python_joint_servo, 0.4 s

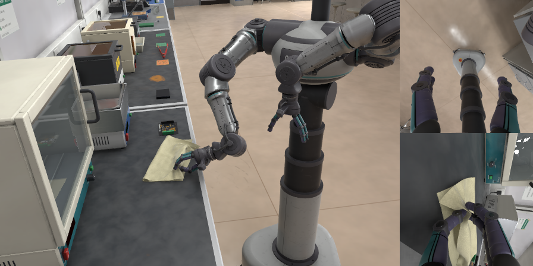R joints 81 4 44 65 -133 -89 141, 445 -191 27, 51 -76 -40, 23 -34 91, 0, tips 0 -4 97, 8 4 98, -8 2 97. L joints 123 16 52 117 110 54 -6, 271 52 126, 0 0 -100, 0 -100 0, 83, tips 0 50 96, 8 -49 97, -8 -49 97. Torso joints 347. Camera 1039 396 569, -68 -57 -47, -62 78 -6
right.servo_j([1.408, 0.070, 0.768, 1.131, -2.315, -1.551, 2.458])
right.gripper.move(0.000)
right.move_thumb(0.000, -0.004, 0.097)
right.move_index(0.008, 0.004, 0.098)
right.move_middle(-0.008, 0.002, 0.097)
left.servo_j([2.143, 0.281, 0.907, 2.051, 1.922, 0.934, -0.107])
left.gripper.move(0.083)
left.move_thumb(0.000, 0.050, 0.096)
left.move_index(0.008, -0.049, 0.097)
left.move_middle(-0.008, -0.049, 0.097)
torso.move(0.347)

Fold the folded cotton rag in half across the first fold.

right.gripper.move(0.022)
right.move_thumb(0.000, -0.017, 0.096)
right.move_index(0.008, 0.016, 0.097)
right.move_middle(-0.008, 0.015, 0.097)
